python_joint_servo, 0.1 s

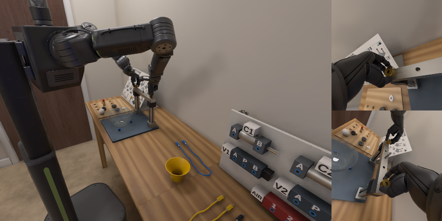R joints 107 44 -135 109 87 -18 6, 493 -131 226, 0 -1 -100, 54 84 -1, 15, tips 15 26 104, 18 55 105, 1 53 105, -8 34 51, -17 33 46. L joints 103 24 -129 105 51 -61 112, 544 96 226, -1 0 -100, -98 -21 1, 13, tips 10 -27 103, 23 -55 105, 4 -51 104, -8 -34 50, -18 -33 46. Torso joints 850. Base. Camera -139 -853 590, 65 62 -44, 69 -72 2
right.servo_j([1.872, 0.764, -2.365, 1.900, 1.524, -0.320, 0.105])
right.gripper.move(0.015)
right.move_thumb(0.015, 0.026, 0.104)
right.move_index(0.018, 0.055, 0.105)
right.move_middle(0.001, 0.053, 0.105)
right.move_ring(-0.008, 0.034, 0.051)
right.move_little(-0.017, 0.033, 0.046)
left.servo_j([1.800, 0.411, -2.250, 1.830, 0.896, -1.073, 1.946])
left.gripper.move(0.013)
left.move_thumb(0.010, -0.027, 0.103)
left.move_index(0.023, -0.055, 0.105)
left.move_middle(0.004, -0.051, 0.104)
left.move_ring(-0.008, -0.034, 0.050)
left.move_little(-0.018, -0.033, 0.046)
torso.move(0.850)
base.move(0.000, 0.000, 0.000)

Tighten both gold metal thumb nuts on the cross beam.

right.servo_j([1.752, 0.842, -2.198, 2.007, 0.936, -0.545, 0.835])
right.gripper.move(0.000)
right.move_thumb(0.016, 0.059, 0.086)
right.move_index(0.017, 0.036, 0.098)
right.move_middle(0.004, 0.036, 0.096)
right.move_ring(-0.008, 0.034, 0.049)
right.move_little(-0.017, 0.033, 0.044)
left.servo_j([1.766, 0.530, -2.206, 1.863, 0.798, -0.909, 1.662])
left.gripper.move(0.000)
left.move_thumb(0.016, -0.045, 0.096)
left.move_index(0.017, -0.040, 0.100)
left.move_middle(0.004, -0.044, 0.101)
left.move_ring(-0.008, -0.034, 0.048)
left.move_little(-0.018, -0.033, 0.044)
